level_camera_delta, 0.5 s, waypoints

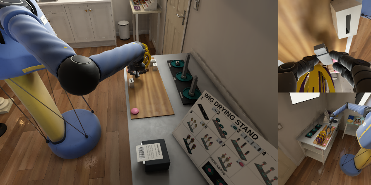R -32 678 967, -5 80 59, -99 -13 9, 28, tips 0 -25 179, 15 21 180, -15 31 178. Base. Camera 1556, -2 68 74, 100 2 0

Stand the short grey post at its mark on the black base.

R625453543464461452485t500507498i500487496m500500500 B500500500
